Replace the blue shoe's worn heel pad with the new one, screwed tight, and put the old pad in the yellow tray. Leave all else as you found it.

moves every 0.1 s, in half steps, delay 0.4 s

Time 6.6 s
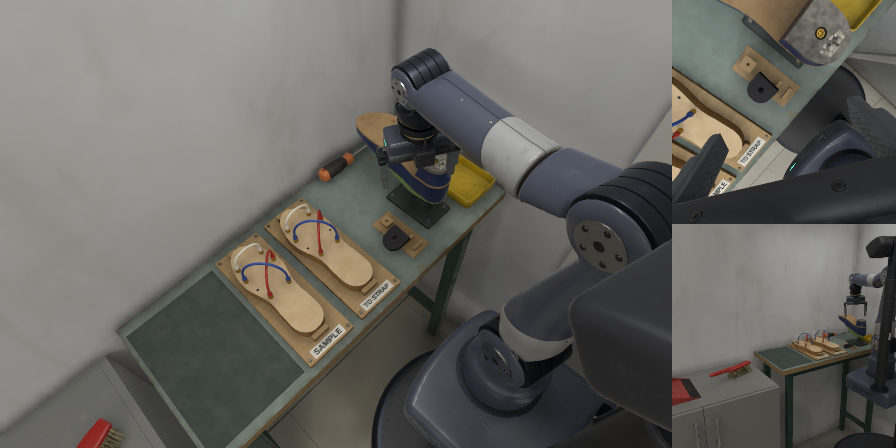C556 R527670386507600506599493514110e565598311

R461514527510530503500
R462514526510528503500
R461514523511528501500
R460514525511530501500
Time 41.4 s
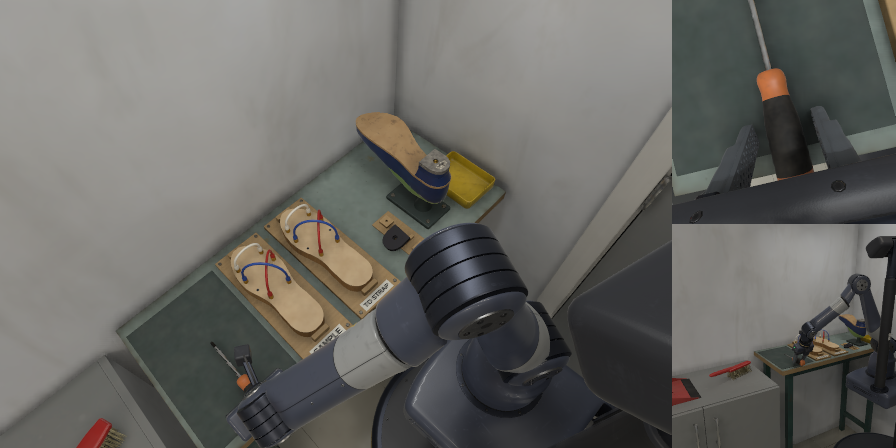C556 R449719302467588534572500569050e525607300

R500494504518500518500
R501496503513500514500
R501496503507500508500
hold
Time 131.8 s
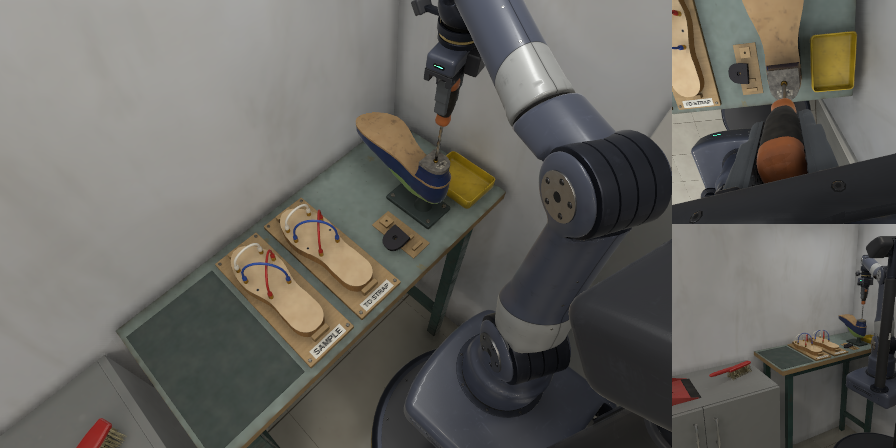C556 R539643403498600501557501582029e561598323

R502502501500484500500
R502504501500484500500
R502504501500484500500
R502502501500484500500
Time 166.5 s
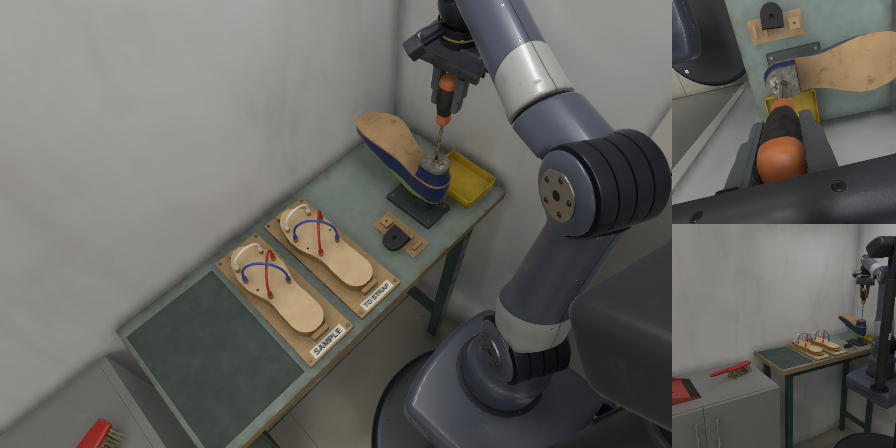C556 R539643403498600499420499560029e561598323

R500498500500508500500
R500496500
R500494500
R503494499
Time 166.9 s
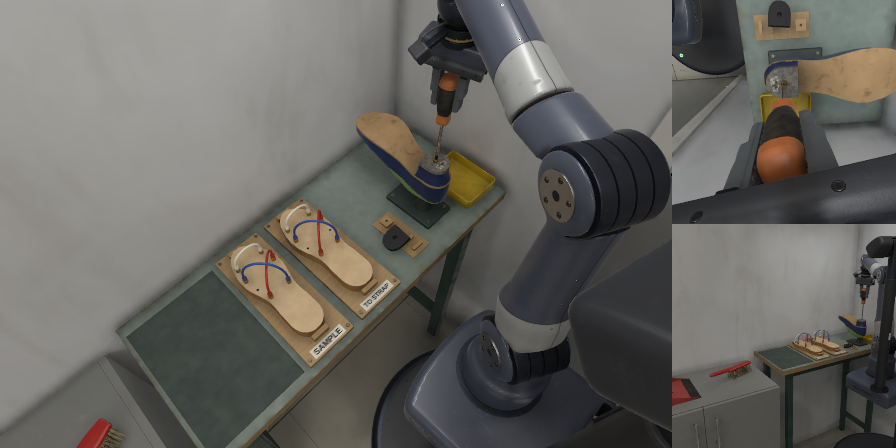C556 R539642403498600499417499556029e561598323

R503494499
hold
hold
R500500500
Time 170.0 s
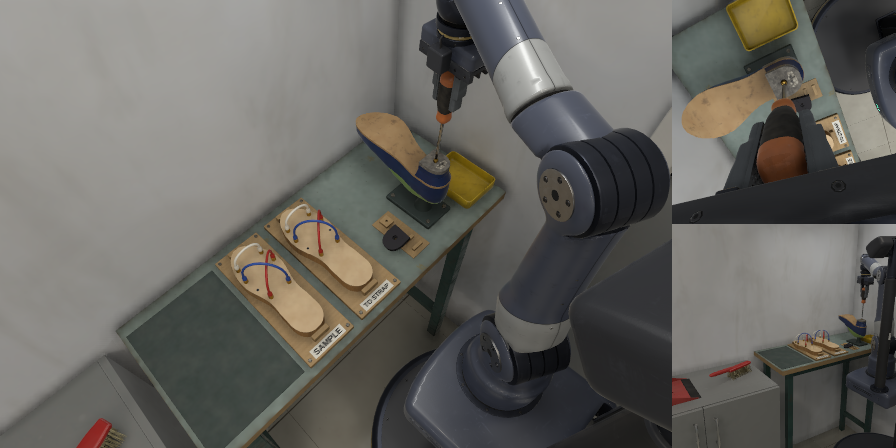C556 R539641403500600500542500409029e561598323

R502498501500580500500
R502500501500540500500
R500500500
R500500500
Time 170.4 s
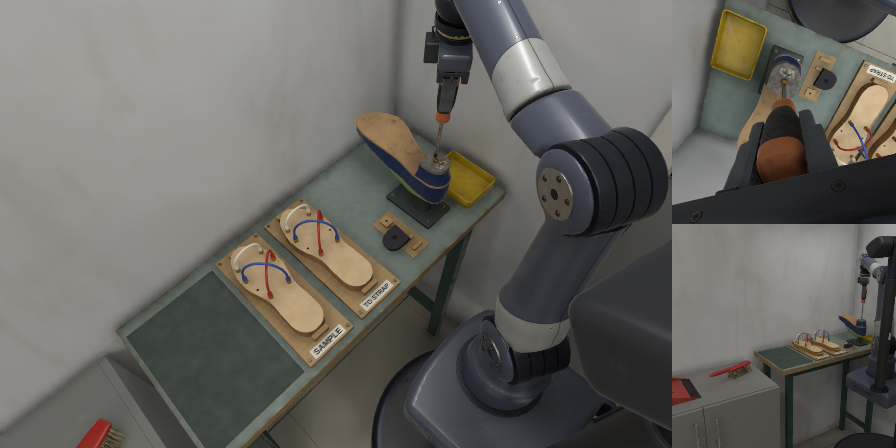C556 R539641403500600500475500403029e561598324

hold
hold
hold
R500500500
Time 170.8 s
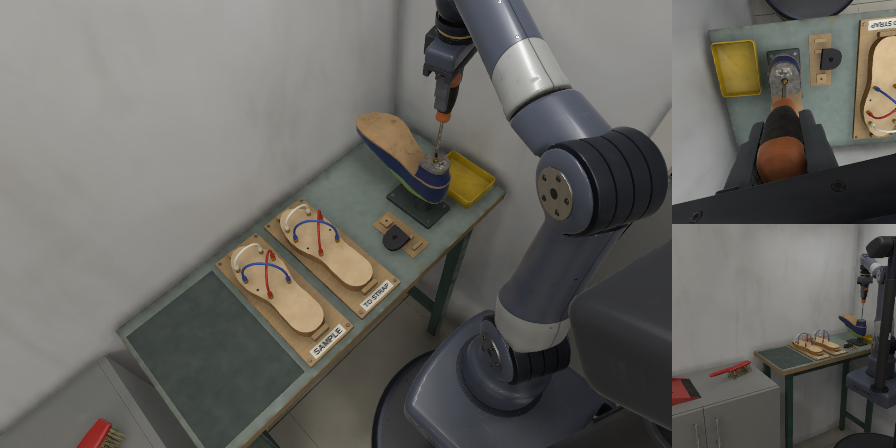C556 R539641403500600500442500419029e561598324

hold
R500502500
R500504500
R501504498
R503504499
R503506499
R500498500
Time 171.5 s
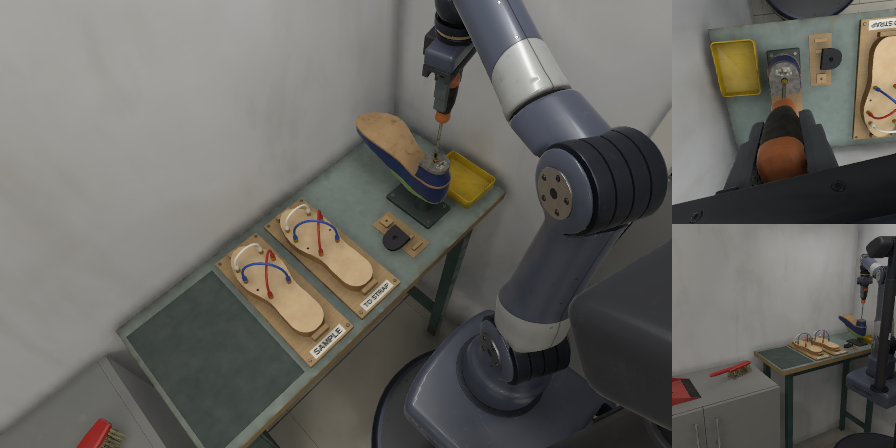C556 R538642404500600500442500419029e561599324

hold
R502500501
R502500501
hold
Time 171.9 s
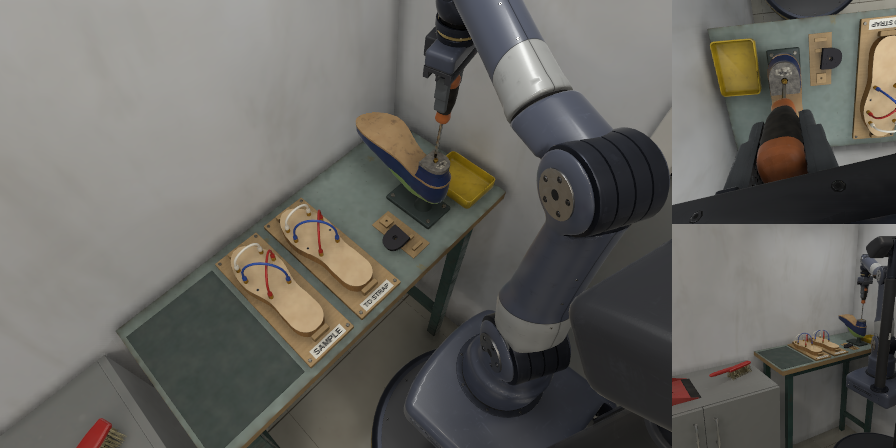C556 R539642403500600500442500419029e561598324

hold
R501500498
R501502498
R501504498500494500500
R501504498500476500500
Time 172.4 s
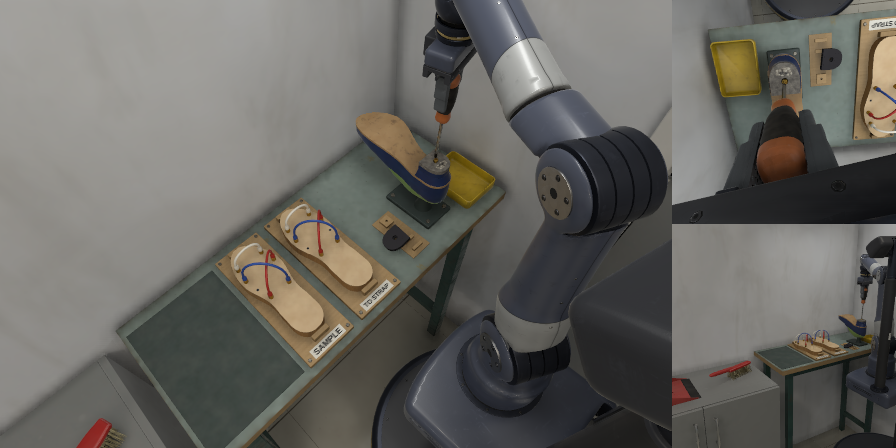C556 R539642404500600499442500419029e561599324

R501504498500460500500
R500504500498454499500
R500504500498452499500
R500504500498452499500
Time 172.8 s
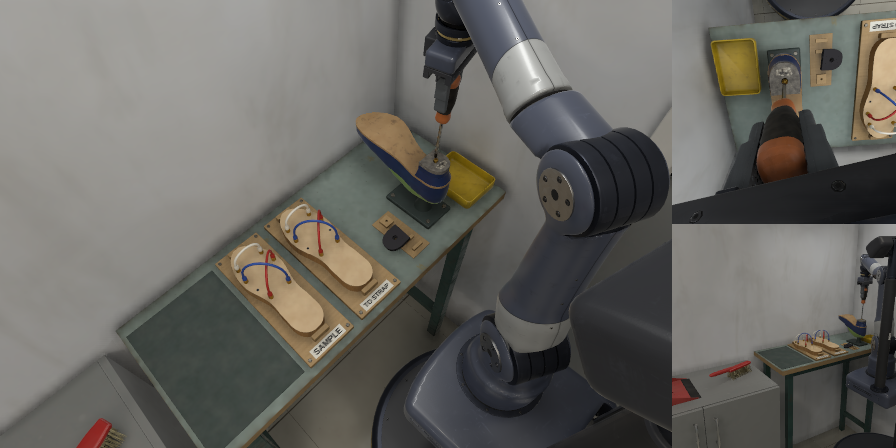C556 R539642403500600500448500415029e561598323

R500504500498448499500
R500504500498428499500
R503504499500414500500
R503504499500410500500
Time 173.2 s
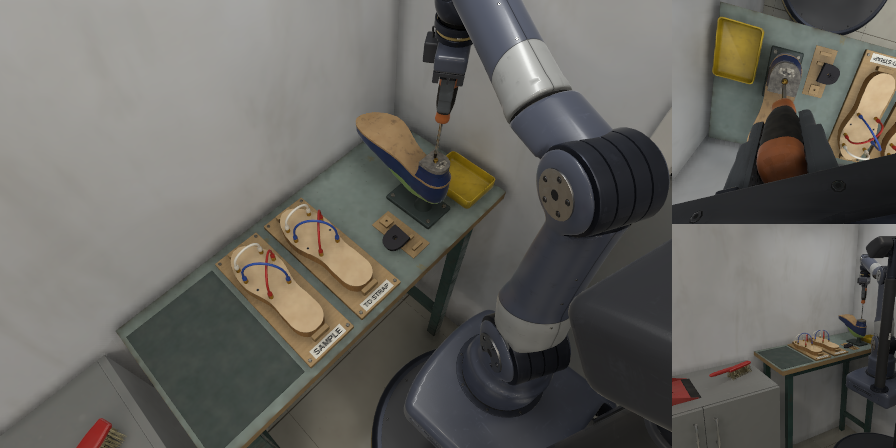C556 R538642403500600500480500402029e561598323

R501504503498410499500
R499504502499408497500
R501504498501408498500
R504504502500410500500
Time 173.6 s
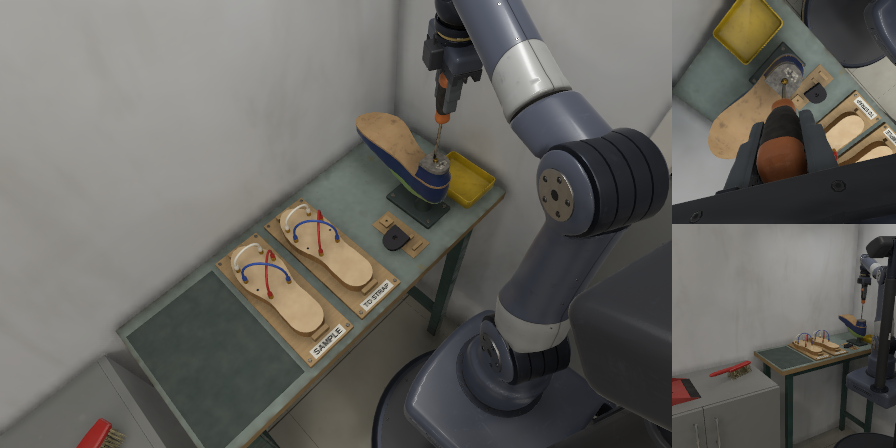C556 R538642403499600500539500408029e561598323

R504504502500408500500
R502504501501408498500
R503504499503408499500
R501504503501408498500
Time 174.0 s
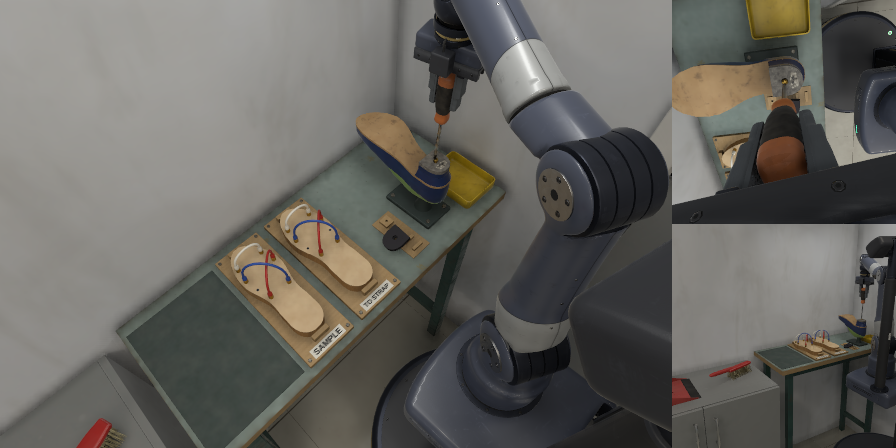C556 R538642403500600500589500454029e561598324

R501504503501408498500
R499504502501408498500
R504504502502408501500
R504504502502406501500
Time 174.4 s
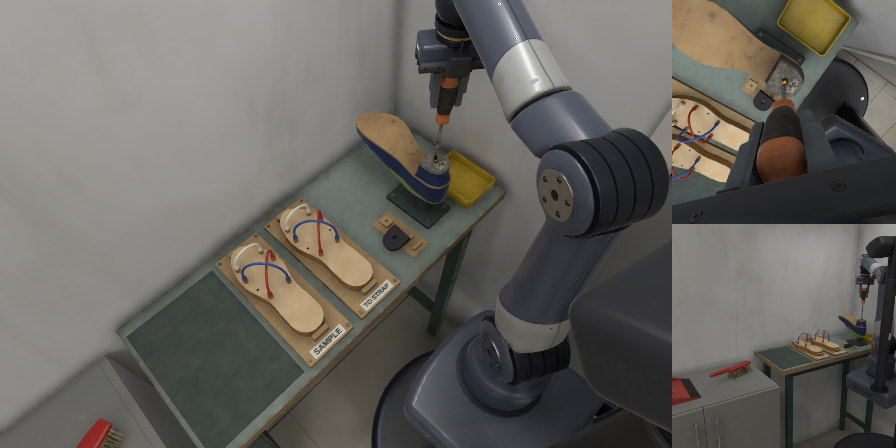C556 R538642403500600500598500521029e561598324

R504504502502410501500
R498504504501408498500
R498504504501406498500
R500504500503408499500
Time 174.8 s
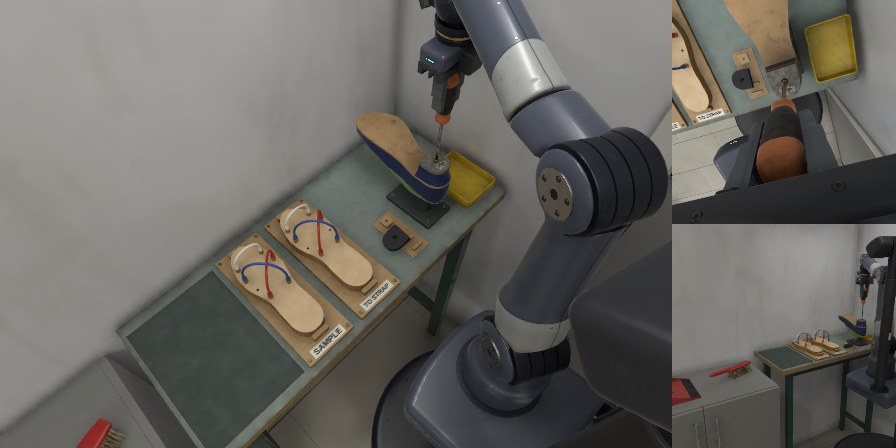C556 R539642403499600499562501579029e561598324

R501504503502408501500
R501504503502410501500
R501504503502408501500
R499504502502408501500
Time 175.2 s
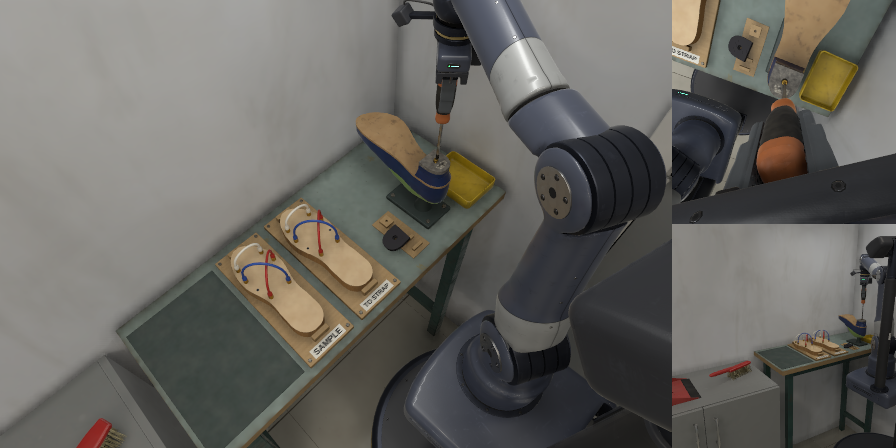C556 R538642403500600499498501600029e561598324

R499504502502408501500
R501504503501408503500
R502504501501408503500
R502504501501414503500
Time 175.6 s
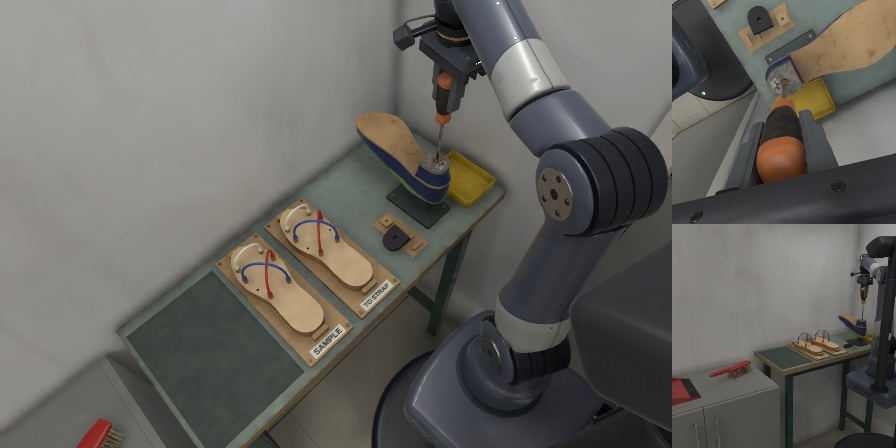C556 R538642403501600499434501576029e561599324

R496504503500446500500
R498504504500480500500
R499504502
hold
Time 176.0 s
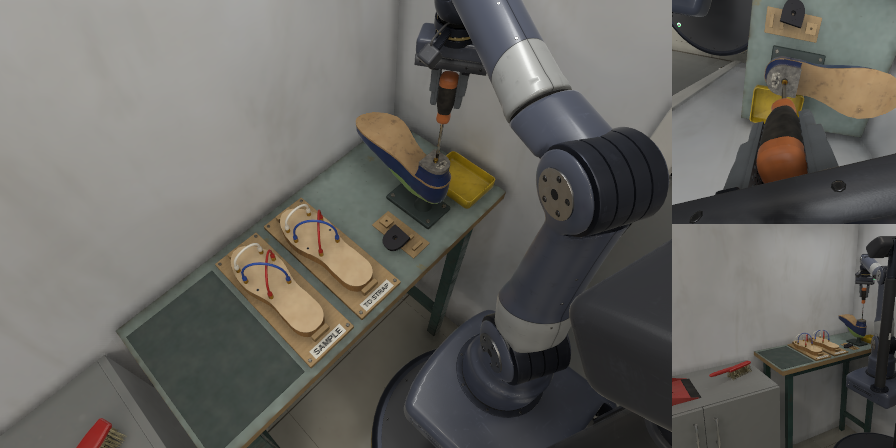C556 R539642403500600500402500519029e561598323

R500498500500500500500
R499496502
R503494504501506503500
R504496502501540503500
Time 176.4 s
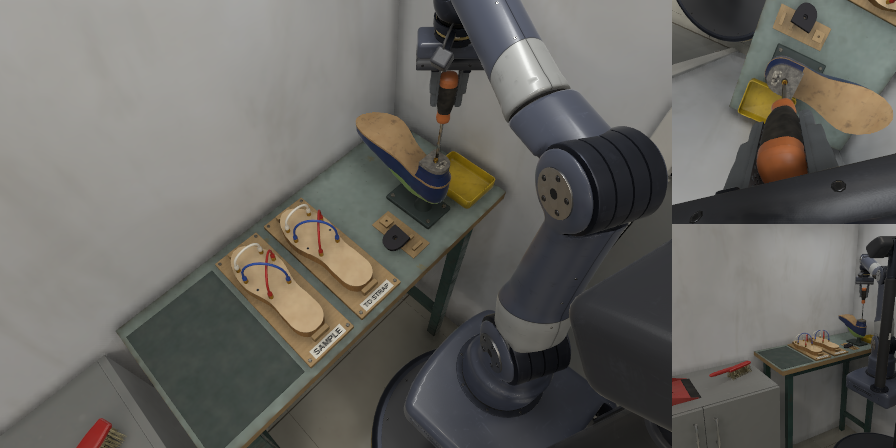C556 R539642403501600500401501510029e561599324

R501496498502578501500
R499498497501594498500
R502500496500598500500
R501500498500600500500
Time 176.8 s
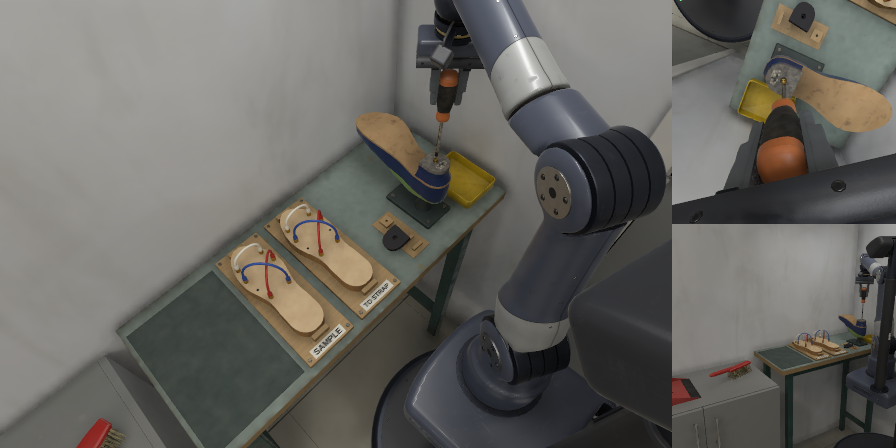C556 R539641404500600500403500523029e561599324

R500500500500596500500
R500500500500598500500
R500500500500598500500
R500498500500598500500
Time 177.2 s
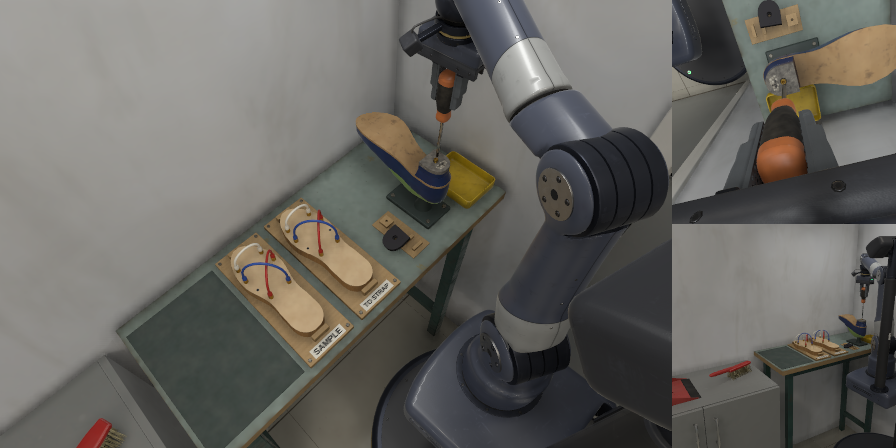C556 R539641403500600500436500577029e561598323

R498498499500598500500
R498498499500598500500
R500498500500596500500
R502498501500598500500
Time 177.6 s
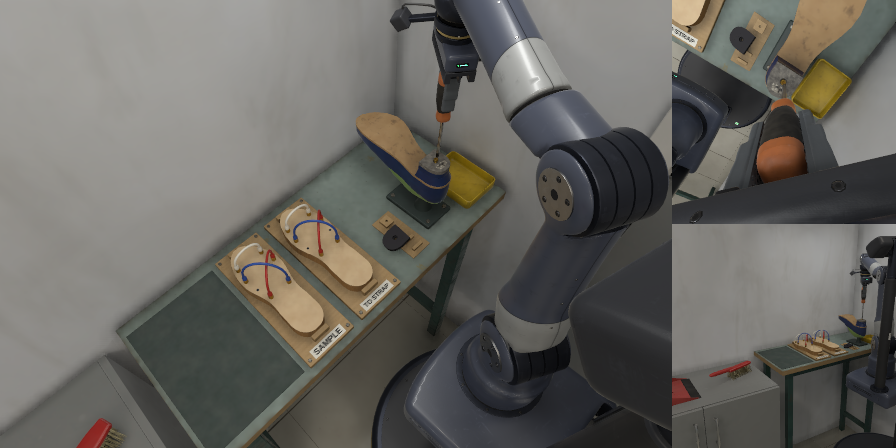C556 R538641403500600500515500599029e561598324

R503500499500598500500
R501500498500600500500
R501500498502600501500
R501500498502596501500
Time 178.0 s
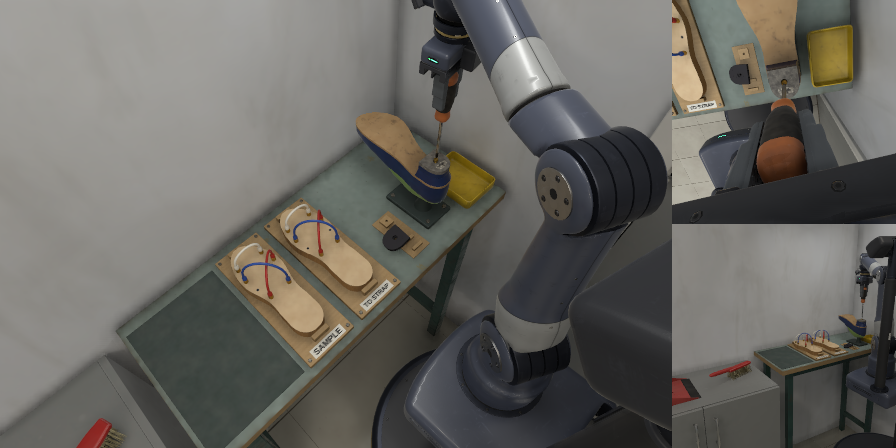C556 R538641403501600500577500563029e561599324

R502500501500598500500
R502498501500598500500
R500498500500600500500
R500500500500598500500
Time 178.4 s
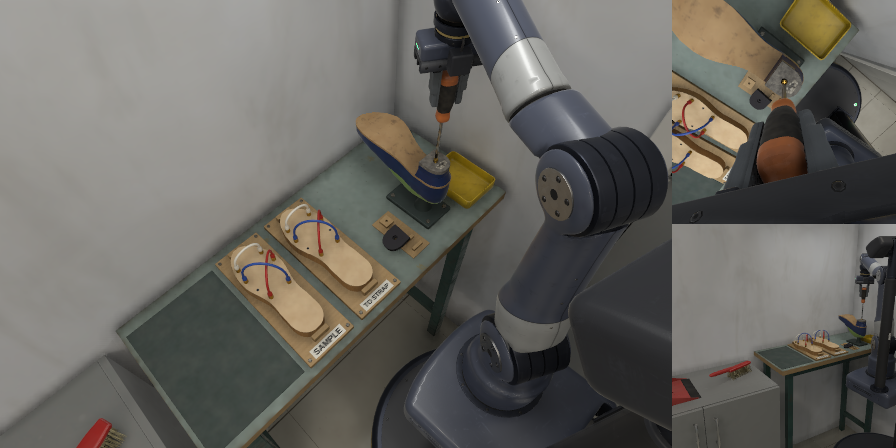C556 R538641403500600500600500493029e561598323

R499500502500596500500
R501500498502598501500
R501498498502598501500
R500498500500600500500
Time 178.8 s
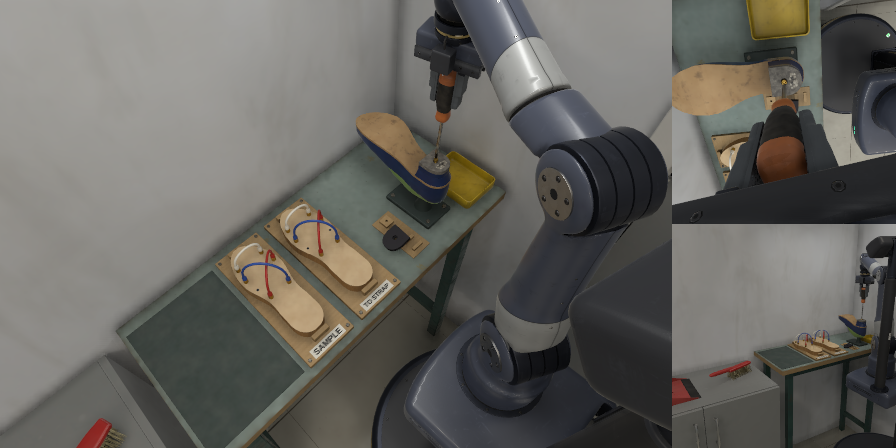C556 R538641403501600500569499427029e561599324

R500500500500598500500
R502500501500598500500
R502498501500592500500
R502498501500558500500
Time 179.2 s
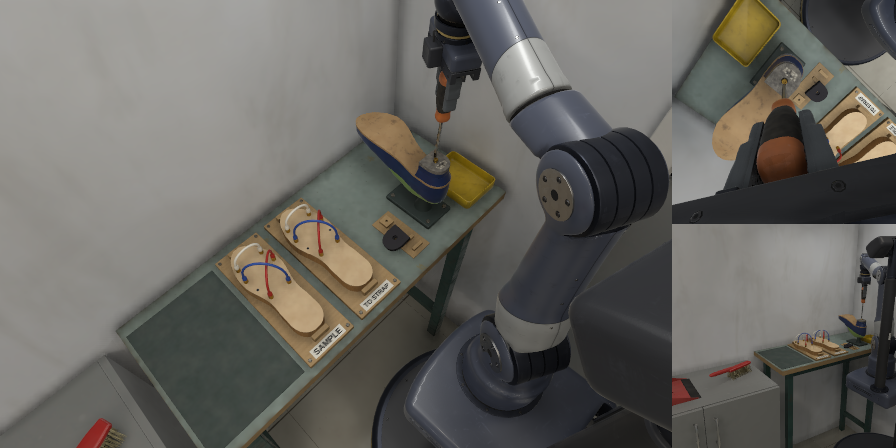C556 R538641403500600500501500400029e561599324

R500500500500520500500
hold
R500500500500500500500
hold
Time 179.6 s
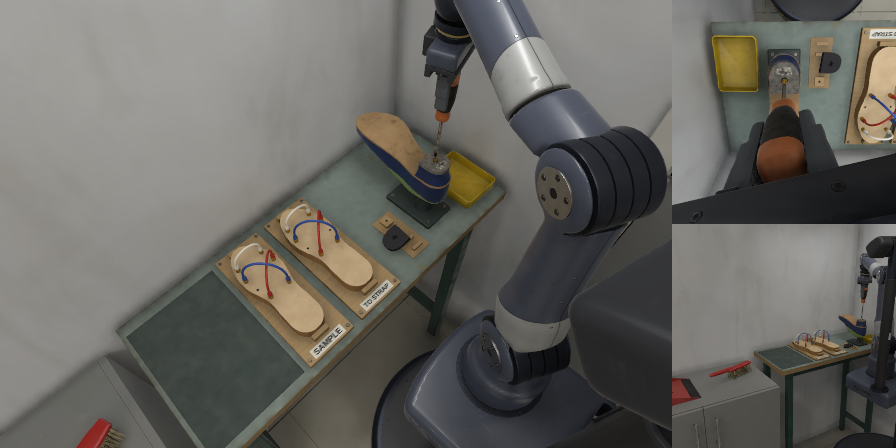C556 R538641404500600500443500418029e561599324

hold
R501502498
R501506498
R500508500500490500500
R500508500500472500500
R500508500500458500500
